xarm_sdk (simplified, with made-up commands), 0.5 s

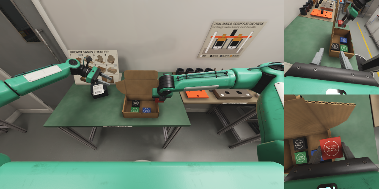R 544 -114 123, 37 -1 -93, 0 -100 1, 58. L 618 219 207, -1 -86 -51, -100 2 0, 49. Base. Head 0 48. Camera 135 1 616, 67 0 -75, 0 -100 0
right.set_servo_cartesian([544.1, -114.2, 123.3, 179.4, -21.8, 0.4])
right.set_gripper_position(451)
left.set_servo_cartesian([617.8, 219.0, 206.6, -179.5, -59.4, -91.5])
left.set_gripper_position(379)
base.move(0.0, 0.0, 0.0)
head.move(0.0, 48.0)

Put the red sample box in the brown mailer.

right.set_servo_cartesian([570.0, -38.1, 58.3, 179.9, -21.7, -0.3])
right.set_gripper_position(405)
left.set_servo_cartesian([617.2, 219.5, 206.1, -179.5, -59.4, -91.5])
base.move(0.2, 0.0, 0.0)
